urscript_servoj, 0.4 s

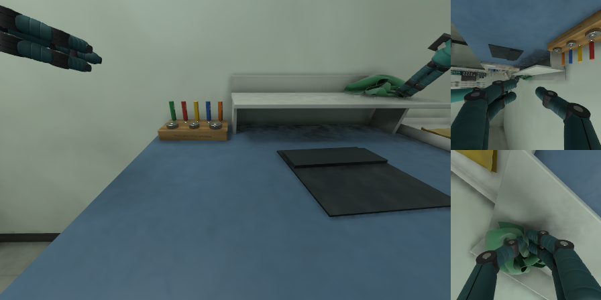R joints 76 60 -40 33 76 -63 -146, 691 -554 1009, 57 -4 -82, -52 75 -40, 0, tips 0 -9 146, 12 8 147, -12 8 147. L joints 25 69 -3 115 116 -54 -130, 449 202 1080, 36 -85 -38, 92 39 0, 30, tips 0 24 145, 12 -23 147, -12 -23 146. Torso joints 481. Base. Head 0 28. Camera 199 0 1063, 88 0 -48, 0 -100 0
servoj([1.3233, 1.0429, -0.7048, 0.5694, 1.3177, -1.1056, -2.5440]) # right
rq_move(255) # right
set_thumb([0.000, -0.009, 0.146]) # right
set_index([0.012, 0.008, 0.147]) # right
set_middle([-0.012, 0.008, 0.147]) # right
servoj([0.4386, 1.1993, -0.0466, 2.0107, 2.0180, -0.9408, -2.2631]) # left
rq_move(194) # left
set_thumb([0.000, 0.024, 0.145]) # left
set_index([0.012, -0.023, 0.147]) # left
set_middle([-0.012, -0.023, 0.146]) # left
set_torso([0.481])
set_base([0.000, 0.000, 0.0000])
set_head([0.0001, 0.4973])

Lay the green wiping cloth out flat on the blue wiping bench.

servoj([1.3241, 1.0475, -0.7042, 0.5764, 1.3173, -1.1105, -2.5402]) # right
set_thumb([0.000, 0.010, 0.138]) # right
set_index([0.012, -0.007, 0.141]) # right
set_middle([-0.012, -0.009, 0.141]) # right
